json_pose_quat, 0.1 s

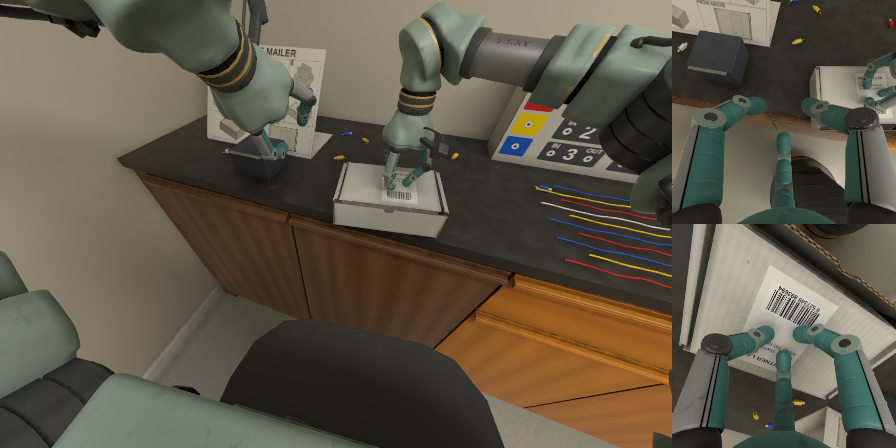R 542 -22 86, 1 0 -100, -3 100 0, 24, tips 0 -20 146, 17 10 146, -18 10 146. L 448 184 222, 71 2 -71, 39 -85 36, 44, tips 0 30 147, 26 -15 147, -26 -15 147. Base. Head 13 46. Camera 102 20 378, 68 15 -72, 22 -98 0
{"right": {"position": [0.542, -0.022, 0.086], "rotation": [0.007, -0.016, 1.000, 0.002], "gripper": 0.024, "thumb": [0.000, -0.020, 0.146], "index": [0.017, 0.010, 0.146], "middle": [-0.018, 0.010, 0.146]}, "left": {"position": [0.448, 0.184, 0.222], "rotation": [0.095, 0.887, 0.257, 0.371], "gripper": 0.044, "thumb": [0.000, 0.030, 0.147], "index": [0.026, -0.015, 0.147], "middle": [-0.026, -0.015, 0.147]}, "base": [0.000, 0.000, 0.000], "head": [0.219, 0.799]}

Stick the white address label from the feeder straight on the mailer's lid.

{"right": {"position": [0.529, -0.025, 0.096], "rotation": [0.000, -0.016, 1.000, 0.001], "gripper": 0.019, "thumb": [0.000, -0.017, 0.145], "index": [0.013, 0.008, 0.145], "middle": [-0.012, 0.007, 0.144]}, "left": {"position": [0.450, 0.183, 0.222], "rotation": [0.092, 0.887, 0.258, 0.372], "gripper": 0.045}}
